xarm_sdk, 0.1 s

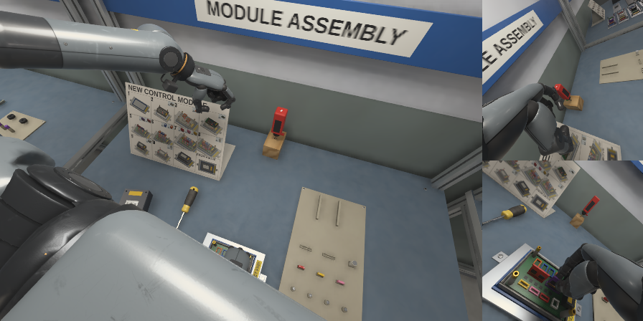R 186 105 928, 4 2 -100, 99 14 4, 0, tips 16 39 123, 24 53 125, 6 54 124, -13 42 56. L 487 329 1193, 0 0 -100, -76 65 0, 16, tips 18 -24 108, 26 -69 109, 6 -44 75, -13 -40 67. Base. Head 29 56. Camera 112 35 1619, 49 27 -83, 48 -88 0
right.set_servo_cartesian([186.5, 104.5, 928.4, 177.5, -0.8, 98.1])
right.set_gripper_position(0)
right.move_thumb(16.3, 39.4, 123.2)
right.move_index(24.0, 53.3, 124.8)
right.move_middle(5.6, 54.0, 124.1)
right.move_ring(-13.5, 41.8, 56.4)
left.set_servo_cartesian([487.4, 329.4, 1193.1, 180.0, -0.3, -130.3])
left.set_gripper_position(145)
left.move_thumb(17.7, -23.7, 107.7)
left.move_index(26.0, -69.2, 109.2)
left.move_middle(5.6, -43.9, 74.7)
left.move_ring(-13.1, -40.3, 66.9)
base.move(0.0, 0.0, 0.0)
head.move(28.9, 55.7)

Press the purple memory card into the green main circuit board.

right.set_servo_cartesian([185.8, 104.2, 922.3, 177.1, -0.9, 98.1])
right.move_thumb(19.3, 57.6, 116.2)
right.move_index(23.1, 42.7, 120.7)
right.move_middle(5.6, 46.3, 120.1)
right.move_ring(-13.3, 41.8, 56.4)
left.set_servo_cartesian([487.5, 329.3, 1193.1, 179.9, -0.3, -130.3])
left.set_gripper_position(146)
left.move_thumb(17.8, -23.3, 107.7)
left.move_index(25.6, -68.6, 109.6)
left.move_middle(5.6, -43.9, 74.8)
left.move_ring(-13.1, -40.2, 67.0)
base.move(-0.2, 0.0, 0.0)
head.move(28.8, 55.7)
